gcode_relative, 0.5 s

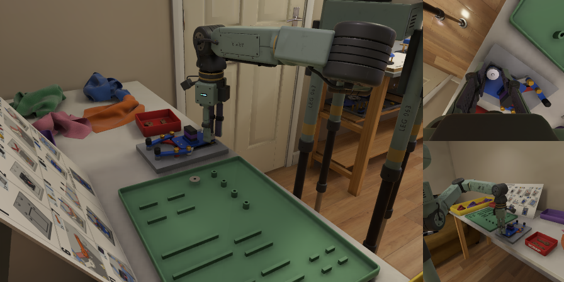R 499 -255 53, 0 0 -100, 97 25 0, 33. Camera 1118 265 436, -68 -57 -45, -64 76 1

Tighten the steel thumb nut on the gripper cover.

G91 G1 X0.1 Y1.7 Z0.1 A0.1 B0.1 C59.4 S32.7
